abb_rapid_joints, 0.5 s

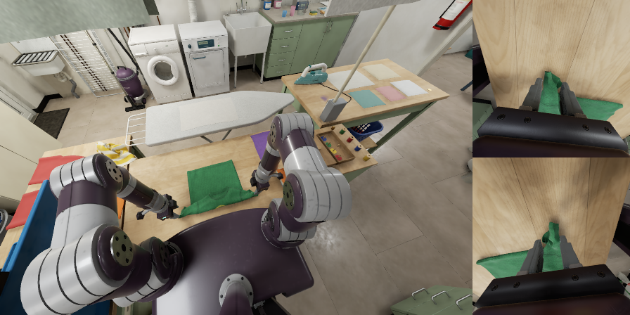R joints 13 3 78 94 47 10 -150, 286 -212 871, 0 14 -99, -100 1 0, 35. L joints 11 3 78 93 49 10 -149, 288 202 870, 0 -14 -99, 100 0 0, 36. Torso joints 785. Base. Camera 8 -21 1649, 53 -16 -83, -29 -96 0
T_ROB_R: MoveAbsJ [13.4,2.7,78.0,93.7,47.4,10.4,-150.0], vmax, fine, tool0;
T_ROB_R: g_MoveTo 34.6;
T_ROB_L: MoveAbsJ [10.9,2.8,78.1,93.5,48.7,10.5,-149.3], vmax, fine, tool0;
T_ROB_L: g_MoveTo 36.4;
Set_torso [785.2];
Set_base [0.0,0.0,0.0];

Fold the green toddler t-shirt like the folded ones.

T_ROB_R: MoveAbsJ [2.0,6.8,72.1,95.6,49.5,8.2,-140.8], vmax, fine, tool0;
T_ROB_R: g_MoveTo 38.6;
T_ROB_L: MoveAbsJ [-2.4,6.9,72.6,95.0,51.8,8.3,-139.1], vmax, fine, tool0;
T_ROB_L: g_MoveTo 40.4;
Set_base [0.2,0.0,0.0];
